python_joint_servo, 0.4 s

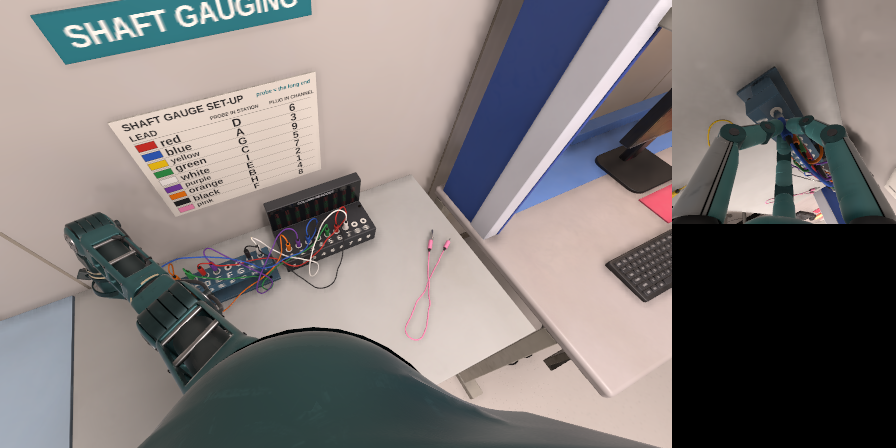R joints -42 47 47 20 -94 89, 489 343 992, 25 -25 -94, 64 -68 35, 6, tips 0 -10 150, 10 6 151, -10 6 152. Torso joints 824. Base. Camera 96 -17 1707, 55 -11 -83, -20 -98 0
arm.servo_j([-0.724, 0.812, 0.824, 0.342, -1.638, 1.562])
arm.gripper.move(0.006)
arm.move_thumb(0.000, -0.010, 0.150)
arm.move_index(0.010, 0.006, 0.151)
arm.move_middle(-0.010, 0.006, 0.152)
torso.move(0.824)
base.move(0.000, 0.000, 0.000)

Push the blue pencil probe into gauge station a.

arm.servo_j([-0.721, 0.847, 0.668, 0.345, -1.534, 1.521])
arm.gripper.move(0.031)
arm.move_thumb(0.000, 0.016, 0.133)
arm.move_index(-0.024, -0.014, 0.120)
arm.move_middle(0.024, -0.014, 0.120)
torso.move(0.823)
